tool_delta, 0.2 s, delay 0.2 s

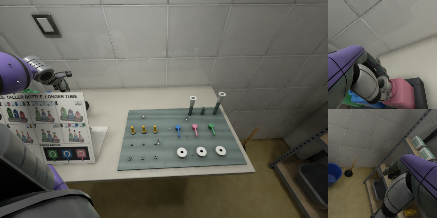R 541 146 -28, 0 100 0, 60 0 80, 96, tips 15 -12 123, 21 106 124, 4 106 125, -13 107 122. L -499 416 518, -9 100 1, 47 6 -88, 17, tips 15 -29 125, 24 -61 125, 6 -61 126, -10 -41 60. Base. Head 37 46. Camera 555, 0 72 70, 100 0 0

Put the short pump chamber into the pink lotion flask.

R500500500 L500500502500500500504t500502500i500497500m500498500r500500500 B500500500
